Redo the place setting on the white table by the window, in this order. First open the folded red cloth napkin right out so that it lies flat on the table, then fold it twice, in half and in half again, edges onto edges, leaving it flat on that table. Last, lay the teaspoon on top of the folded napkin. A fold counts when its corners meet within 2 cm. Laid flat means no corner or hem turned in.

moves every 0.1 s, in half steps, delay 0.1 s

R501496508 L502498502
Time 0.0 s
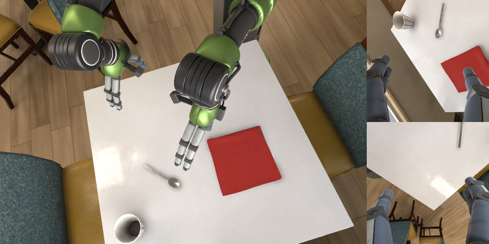C567 R441654343500600500452500412126t500425646i512574647m488574647e451569408 L488653297477588458542548577126t500575645i512426647m488426647e535600383

R507500495489488494500 L511494493496486501500
R515508476473468488500 L527488477490462503500
R525514463460450483500 L543484467485444506500
R532510460452440481500 L551482464483434506500
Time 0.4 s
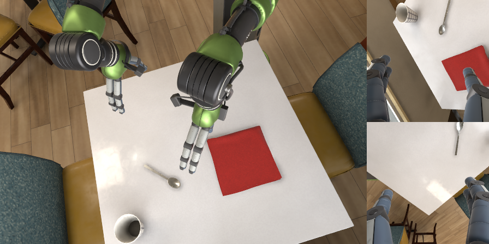C567 R443655339505600491462494408126t500425646i512574647m488574647e451571409 L491652294482586452532551580126t500575645i512426647m488426647e536601383

R533506464452436481500 L555482469485432508500
R534502470454434484500 L556482473485430510500
R533496478455434488500 L557482479487430510500
R532494488457432490500 L556484485488432511500
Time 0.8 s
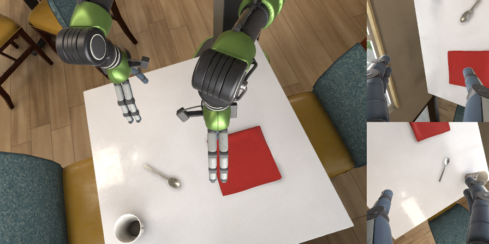C567 R450656331526591468501466406126t500425646i512574647m488574647e453585417 L502649288503580440490560579126t500575645i512426647m488426647e540604385

R533490498459432492500 L556482491490432513500
R531488506460430497500 L555484495490432515500
R532488516462428499500 L554486501492432515500
R529488524463428503500 L552486505494432517500
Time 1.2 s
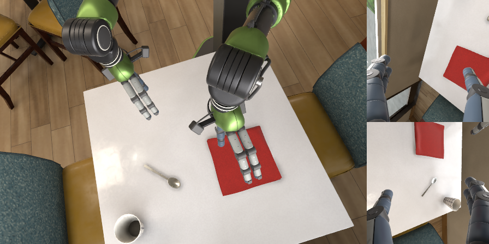C567 R455654331543582462532447422126t500425646i512574647m488574647e455593422 L511647286520578440459562567126t500575645i512426647m488426647e542605386

R526488532465428505500 L549486511493432519500
R523486539467426508500 L545490514495432520500
R518488547470426512500 L540492517497432522500
R515488552472426516500 L538492519497432522500
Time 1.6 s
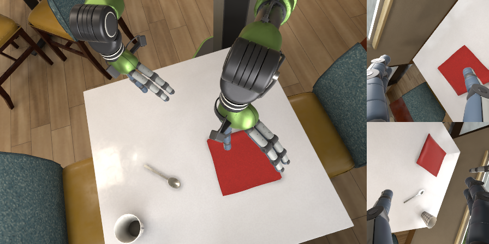C567 R460652337557576469565435461126t500425646i512574647m488574647e457603433 L521645288535580451426556537126t500575645i512426647m488426647e546608388

R508490558473426519500 L535494525499434524500
R504488561475426521500 L529494526501434526500
R497490566476428525500 L523494527502436529500
R493490568478428527500 L518494529502436529500
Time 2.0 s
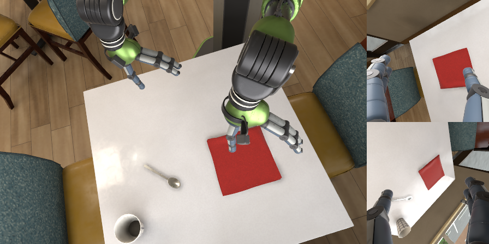C567 R461650347558580483581442505126t500425646i512574647m488574647e460610442 L527644292539586466410543503126t500575645i512426647m488426647e549610390

R486490571480428532500 L514494530502436529500
R481486570481430534500 L508494531504436531500
R474484571483430538500 L504492529506438533500
R468482572484432540500 L498492528505440535500
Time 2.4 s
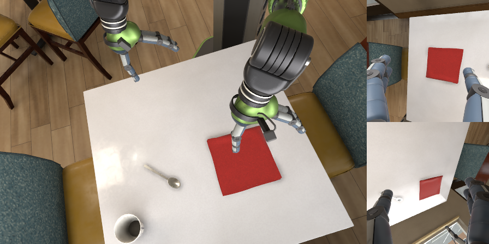C567 R458649358548588494581459542126t500425646i512574647m488574647e461615450 L528644297534592481408528472126t500575645i512426647m488426647e551611392

R462478572486434543500 L494492527507440535500
R458474571490436547500 L491488525507440537500
R452466568491438549500 L487484522509442540500
R451462568493440554500 L483482522509444542500
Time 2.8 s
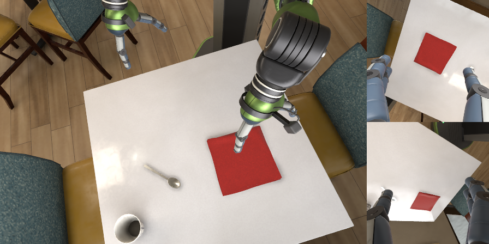C567 R450644372519598501562487578126t500425646i512574647m488574647e464621464 L527642302514599496423508437126t500575645i512426647m488426647e554613395

R459466553494454542500 L484484516508456533500
R475480533497472526500 L491490509504474519500
hold
R497498504
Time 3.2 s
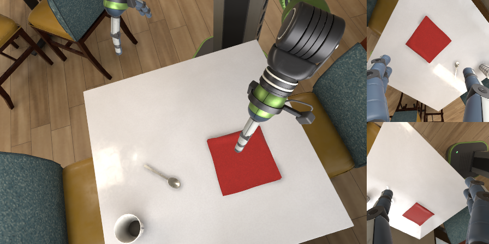C567 R444640379500600500545500589126t500425646i512574647m488574647e466623470 L524640304500600500437500423126t500575645i512426647m488426647e555614396

hold
hold
hold
L501496506500500500500
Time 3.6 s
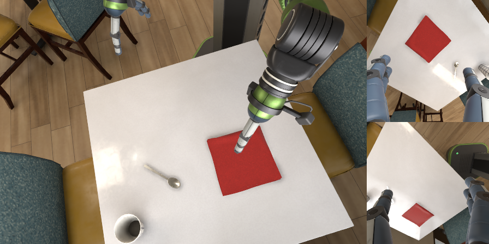C567 R444640378500600500545500589126t500425646i512574647m488574647e466623470 L524640303500600500436500423126t500575645i512426647m488426647e555614396

R501498506 L501496508
hold
hold
hold
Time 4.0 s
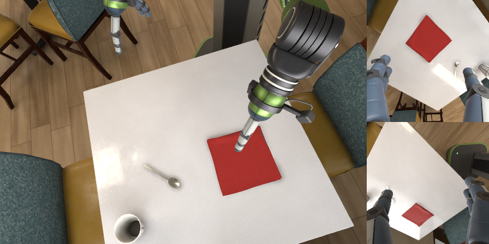C567 R444640379500600500545500589126t500425646i512574647m488574647e466623471 L524640304500600500436500423126t500575645i512426647m488426647e555615397

hold
R500504502 L499502504
R499514504e498516498 L499512504e498514498
R501528504e499530496 L499528504e499530496
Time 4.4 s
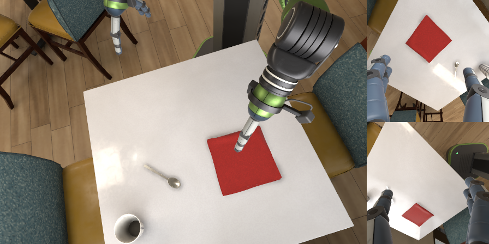C567 R444641379500600500545500589126t500425646i512574647m488574647e466623471 L524641304500600500436500423126t500575645i512426647m488426647e555615397

R501542504e499546496 L500542502e499544496
R500554502e500550498 L500554502e500550498
R500562502e500552502 L500562502e500552500
R500560502e500552502 L502558502e500552500
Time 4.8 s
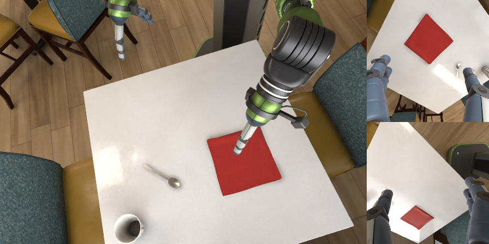C567 R444650379500600500545500589126t500425646i512574647m488574647e466632471 L524650304500600500436500423126t500575645i512426647m488426647e555624397

R500554502e500552498 L502552502e500550498
R500550502e499550496 L502548502e498550498
R500550502e498550498 L500550502e498550498
R500550502e500550498 L500550502e498550498
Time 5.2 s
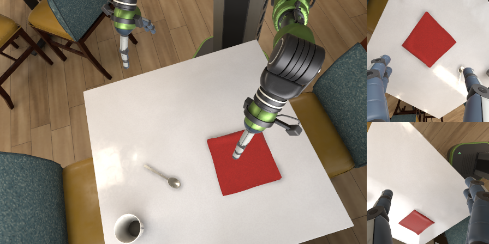C567 R444658379500600500545500589126t500425646i512574647m488574647e466639471 L524659304500600500436500423126t500575645i512426647m488426647e556631397

R500548502e498550498 L500548502e499550496
R499548504e499550496 L500546502e499550496
R499550504e498552498 L500548502e498550498
R502550502e498552498 L499548504e498550498
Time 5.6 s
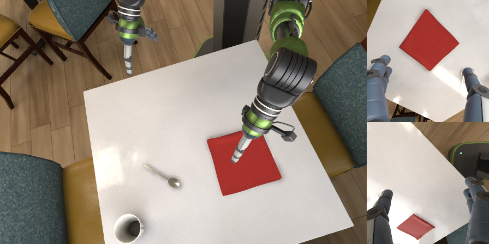C567 R444669379500600500545500589126t500425646i512574647m488574647e466650471 L524669304500600500436500423126t500575645i512426647m488426647e556642397

R502550502e498550498 L499550504e498550498
R500550502e498550498 L499550504e498550498
R500550502e498550498 L500550502e498550498
R500546502e499550496 L500546502e499550496
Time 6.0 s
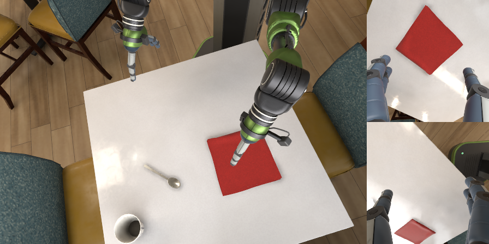C567 R444677379500600500545500589126t500425646i512574647m488574647e466657471 L524677304500600500436500423126t500575645i512426647m488426647e556649397

R500538502e499550492 L500538502e499548494
R500526502e499540492 L500526502e499538494
hold
hold
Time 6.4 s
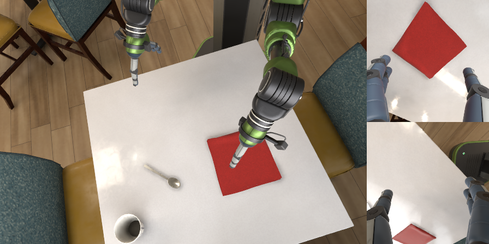C567 R444683379500600500545500589126t500425646i512574647m488574647e466666471 L524684304500600500436500423126t500575645i512426647m488426647e555658396

hold
hold
L502508502
L500542500
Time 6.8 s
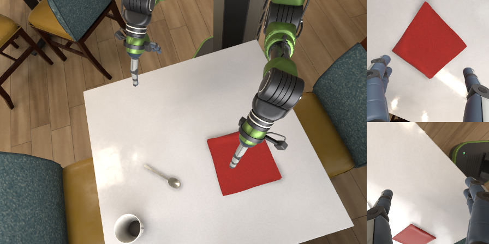C567 R444683379500600500545500589126t500425646i512574647m488574647e466666471 L524683304500600500436500423126t500575645i512426647m488426647e555658396

L500582498
L498608498
L498610498
L500602500
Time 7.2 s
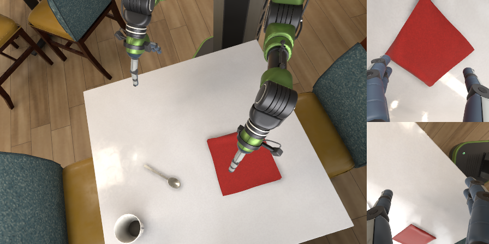C567 R444683379500600500545500589126t500425646i512574647m488574647e466666471 L524700303500600500436500423126t500575645i512426647m488426647e556660399

L500590502
L500576502
L500562502
L500546502
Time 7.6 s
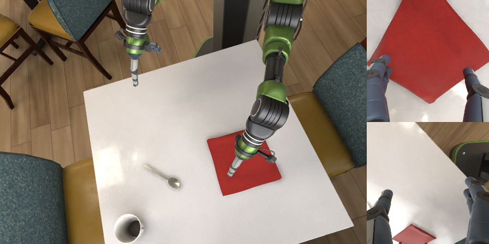C567 R444683379500600500545500589126t500425646i512574647m488574647e466666471 L524715303500600500436500423126t500575645i512426647m488426647e557660401

L502534502
hold
L502508502500500500500
hold
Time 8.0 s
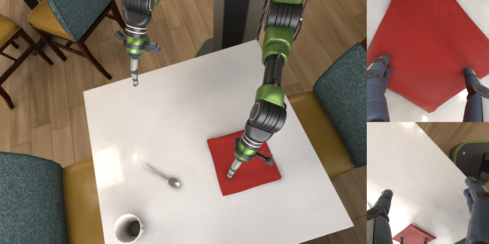C567 R444683379500600500545500589126t500425646i512574647m488574647e466666471 L524718303500600500436500423126t500575645i512425646m488425646e556660401

hold
R511510493 L497508508500516500500
R522518487500502498500 L494506511500530500500i500501501m500502501
R530524484502502498500 L489506521500542500500i500502501
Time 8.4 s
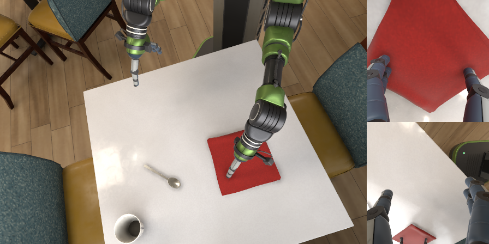C567 R445685378500600500545500589126t500425646i512574647m488574647e466666470 L523718304500600500431500428126t500576645i512425646m488425646e556660400

R533526482 L486506528500546500500
R533526482 L479506538500548500500t500499501
R533526482 L472506547500548502500m500502501
R531524482500502498500 L464506558502546502500t500498501
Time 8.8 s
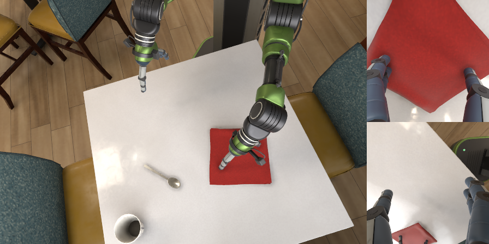C567 R451690375501600502546498589126t500425646i512574647m488574647e467666469 L520718309501600499414500449126t500576645i512426647m488425646e557661402

R531526482502502498500 L461506565502546500500
R531526482 L456506569502546500500i500502501
R531526482 L456506571502546500500t500498500m500503501
R531526482 L456506573502546500500
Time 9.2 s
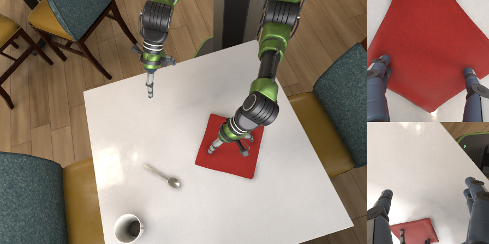C567 R457694371501600503547497588126t500425646i512574647m488574647e468665467 L512718319500600499403500474126t500575645i512425647m488425646e556662406

R531526482500502498500 L456506571502546500500
R531526482502502498500 L459506565502546500500i500503501
R531526482 L464506560502548500500
R531524482 L469506550502548500500t500499501
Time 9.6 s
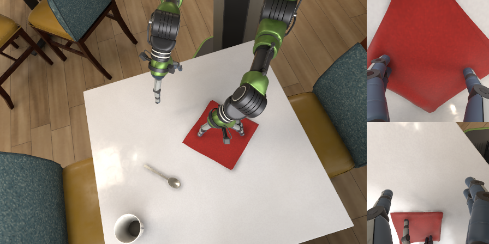C567 R462699368502600504547495588126t500425646i512574647m488574647e469665465 L505718330500600499400500502126t500575645i512426647m488425646e555664410

R531524482 L476506541502546500500i500503500m500503501
R528522484500502498500 L481506534502546500500
R528524484 L486506526502544500500m500503501
R528524484 L491500519502536500500i500502501
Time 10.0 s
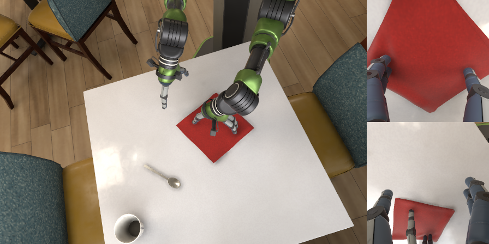C567 R467703365503600504548495588126t500425646i512574647m488574647e471664463 L501718335500600499403500526126t500576645i512427646m488425646e554663410

R528526484 L494490511502524500500
R531524482502502498500 L495476507500514500500t500498501i500501501
R531524482 L492460501498508498500
R531524482 L473458490497514492500t500501500i500498500m500499500
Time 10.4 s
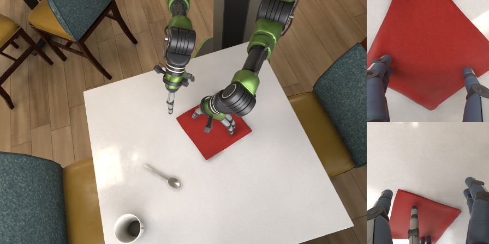C567 R473708361503600506549493587126t500425646i512574647m488574647e472663459 L500715337500600500408500540126t500574646i512428647m488428647e552663409

R530524486 L456466482496520487500
R521516491500500500500 L460478483495518489500
R509508495 Lm500499500
L494496499
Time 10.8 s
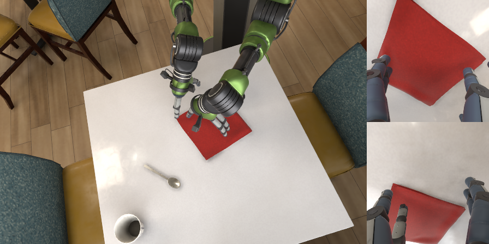C567 R477712359503600506549493587126t500425646i512574647m488574647e474662457 L494711334506600497413507548126t500575646i512426647m488426647e547660403

hold
hold
L500498502
hold
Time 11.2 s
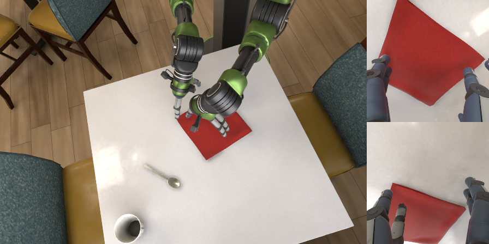C567 R477711359503600506549493587126t500425646i512574647m488574647e474662457 L494711334506600497413507548126t500575646i512426647m488426647e547660403

R498500502 L498500498
hold
hold
hold
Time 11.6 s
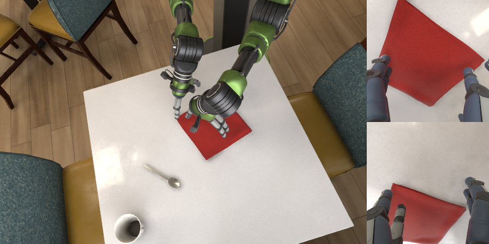C567 R477712359503600506549493587126t500425646i512574647m488574647e474662457 L494711333506600497413507548126t500575646i512426647m488426647e547659403

R500512498 L500514500
R499526496 L500528500498498500500
R499532496 L500534500
R498528498 L500526500
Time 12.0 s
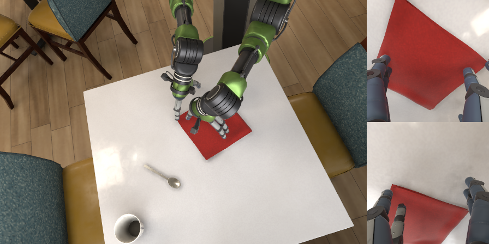C567 R477715358503600506549493587126t500425646i512574647m488574647e474662456 L494715333506600497412507547126t500575646i512426647m488426647e547660403

R500520500 L500516502
R500516502 L500510502
hold
hold
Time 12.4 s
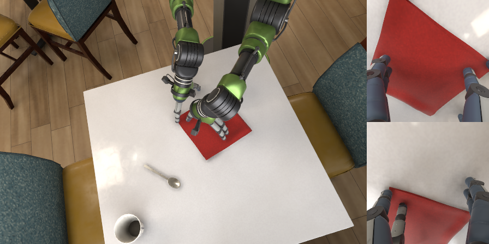C567 R477717358503600505549495587126t500424645i512574647m488574647e474662456 L494717333506600496412507547126t500576646i512426647m488426647e547659403

Lt500499500
hold
Rt500502501
L502502502t500499500
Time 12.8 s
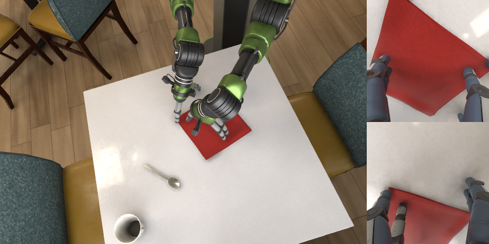C567 R477717358503600504549495587126t500424645i512574647m488574647e474662457 L494717333505600496412506547126t500576645i512426647m488426647e547659403

L512500502499500496500
L524498501497500492500
Rt500503501 L542496500495500491500
L557496500495500491500t500497501
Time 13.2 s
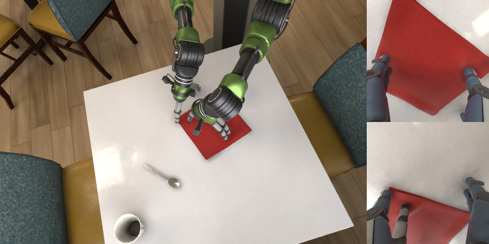C567 R477717358503600504549496587126t500424645i512574647m488574647e474662457 L497716333508600495412509547126t500577644i512426647m488426647e548660404

L575498498495500491500
L587498498497500492500
Rt500503502 L593500496497500492500
L589500496t500496502
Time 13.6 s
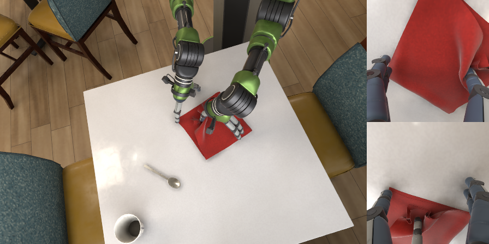C567 R477717358503600504549495587126t500424645i512574647m488574647e474662457 L509716332511599494413512547126t500577644i512426647m488426647e552662406

L573496498497500494500
L555490499
L530474500t500496502
L506456501
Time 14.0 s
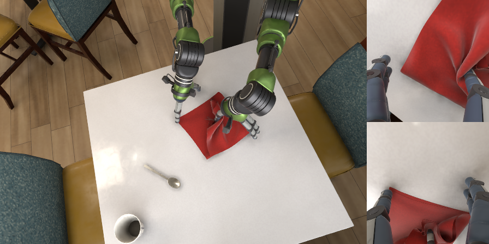C567 R477717358502600504549496587126t500424646i512574647m488574647e474662457 L521714332513599492413515547126t500574646i512426647m488426647e557664409

L465454503500500500500t500501500
Rt500503501 L426466508502500502500t500502499
Rt500504501 L396486508503500506500
L382504508505500509500
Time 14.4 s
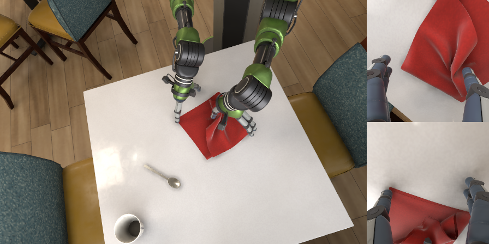C567 R477717358502600504549496587126t500424645i512574647m488574647e474662457 L511708332512599493413514547126t500574646i512426647m488426647e553662407

L390526505507500509500
L411542504505500509500
L445546503503500506500
L477538503
